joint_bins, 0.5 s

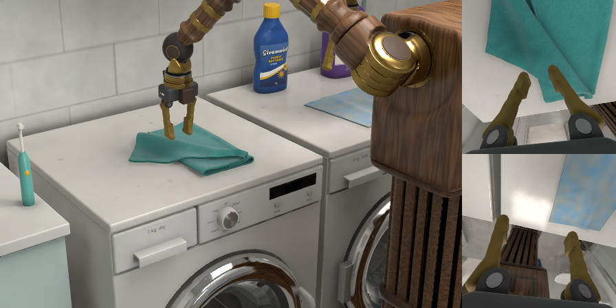R joints 118 18 70 100 114 76 -105, 427 -36 1036, 0 0 -100, 0 -100 0, 100. L joints 128 12 -22 86 19 -40 -37, 504 431 930, 5 -1 -100, 0 -100 1, 34. Torso joints 405. Camera -969 1356 1628, 74 -54 -40, -59 -81 0

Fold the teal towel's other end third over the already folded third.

128 128 128 128 128 128 128 255 82 156 133 45 127 97 129 86 128
